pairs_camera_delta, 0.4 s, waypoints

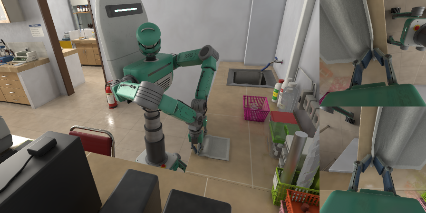R 215 257 1093, 17 89 43, 92 0 -38, 6. L 268 184 1221, 18 89 43, -92 0 38, 6. Base. Camera 766, -7 -88 -47

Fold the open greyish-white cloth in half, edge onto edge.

R: position x=+4 y=-1 z=-3 rotation rx=-0.2 ry=+0.2 rz=-0.3 grip=-1 | L: position x=+4 y=-2 z=-2 rotation rx=-0.1 ry=+0.1 rz=-0.2 grip=-1 | base forward=+0 left=+0 turn_left=+0.0
